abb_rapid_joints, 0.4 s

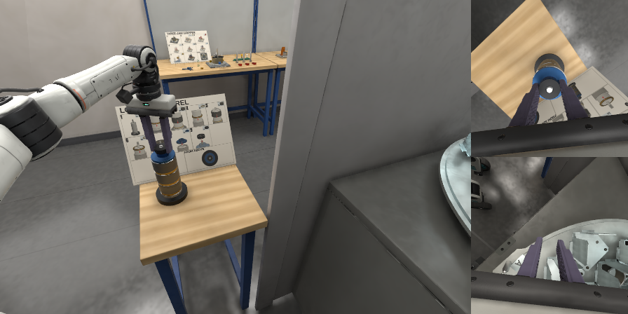R joints 95 69 -74 95 -83 96 -57, 490 -373 302, 20 16 -97, 98 -10 18, 29. L joints 89 48 -77 46 -99 98 -167, 568 491 209, 0 0 -100, -27 96 0, 41. Torso joints 403. Base. Camera 149 37 588, 73 34 -59, 42 -91 0
T_ROB_R: MoveAbsJ [95.3,68.7,-74.2,94.5,-83.1,96.1,-57.5], vmax, fine, tool0;
T_ROB_R: g_MoveTo 29.5;
T_ROB_L: MoveAbsJ [88.8,47.8,-76.8,46.1,-99.2,98.4,-167.0], vmax, fine, tool0;
T_ROB_L: g_MoveTo 40.6;
Set_torso [403.2];
Set_base [0.0,0.0,0.0];

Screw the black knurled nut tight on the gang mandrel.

T_ROB_R: MoveAbsJ [95.3,68.7,-74.2,94.4,-83.2,96.1,-57.5], vmax, fine, tool0;
T_ROB_L: MoveAbsJ [88.8,47.7,-76.9,46.2,-99.2,98.4,-168.6], vmax, fine, tool0;
T_ROB_L: g_MoveTo 80.3;
Set_base [-0.1,0.0,0.0];
